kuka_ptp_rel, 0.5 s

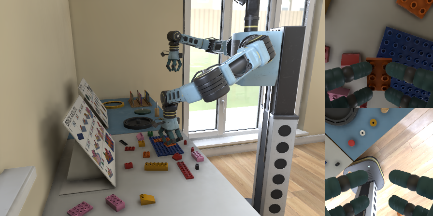R joints 84 75 -71 112 -87 103 -33, 421 -340 317, 0 0 -100, -34 -94 1, 22, tips 19 -19 109, 19 19 109, -19 20 109, -19 -20 109. L joints 63 46 -94 105 -115 73 10, 412 170 52, 0 0 -100, 60 -80 0, 14, tips 19 15 108, 19 -15 109, -19 -15 109, -19 15 109. Torso joints 713. Base. Camera 336 1191 511, 10 -96 -27, -99 -10 -1

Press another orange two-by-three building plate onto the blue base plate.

R: PTP_REL {A1 -0.04, A2 0.05, A3 -0.02, A4 0.11, A5 -0.02, A6 -0.06, A7 0.05}
R: GRIP(22.1)
L: PTP_REL {A1 1.11, A2 -12.35, A3 -2.24, A4 -6.64, A5 -0.07, A6 0.47, A7 -6.26}
L: GRIP(0.4)
